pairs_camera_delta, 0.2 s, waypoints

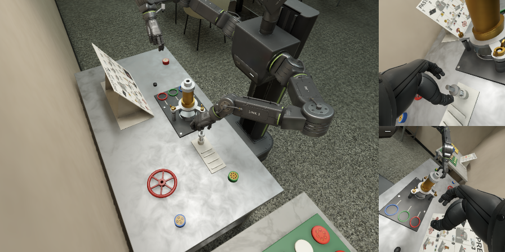R -147 -391 1037, 0 60 80, 39 74 -55, 45, tips 13 10 104, 20 68 106, 5 68 105, -8 34 55, -17 33 50. L 56 7 973, 0 60 80, 100 3 -2, 50, tips 13 -8 105, 20 -70 106, 5 -70 105, -8 -34 56, -18 -33 50. Base. Camera 916, 0 -60 -80

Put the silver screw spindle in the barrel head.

R: position x=+0 y=+0 z=+0 rotation rx=+0.2 ry=+0.6 rz=+0.3 grip=+1 thumb thumb_x=+0 thumb_y=-1 thumb_z=+0 index index_x=+0 index_y=+0 index_z=+0 little little_x=+0 little_y=+0 little_z=+0 | L: position x=+0 y=+4 z=+4 rotation rx=+0.0 ry=+0.3 rz=+0.8 grip=-1 thumb thumb_x=+0 thumb_y=+0 thumb_z=+0 index index_x=+0 index_y=+0 index_z=-1 middle middle_x=+0 middle_y=+0 middle_z=+0 ring ring_x=+0 ring_y=+0 ring_z=+0 little little_x=+0 little_y=+0 little_z=+0 | base forward=+0 left=+0 turn_left=+0.0
